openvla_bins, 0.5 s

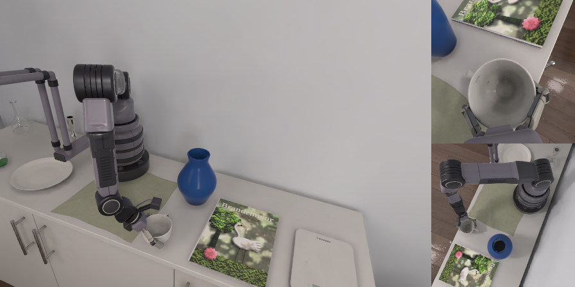R -168 265 784, 49 62 61, 34 51 -79, 81. Camera 664, 8 -86 -51

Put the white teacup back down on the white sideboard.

128 128 129 128 128 128 255
